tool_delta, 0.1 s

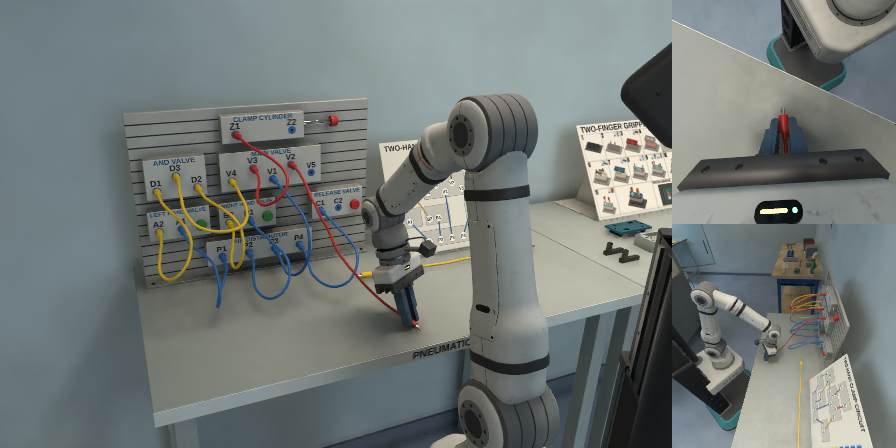R 150 585 965, 26 94 -21, -62 0 -78, 13. Base. Camera 606, 0 37 93, 100 0 0

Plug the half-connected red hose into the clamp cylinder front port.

R500500495501500499488 B500500500
